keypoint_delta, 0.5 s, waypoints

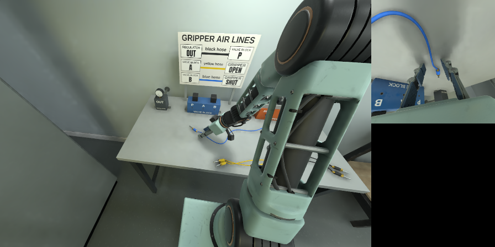R 110 582 458, -40 86 33, -62 1 -78, 50. Base. Camera 607, 0 74 67, 100 0 0

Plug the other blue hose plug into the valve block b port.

R500496500506500508493500492 B500500500
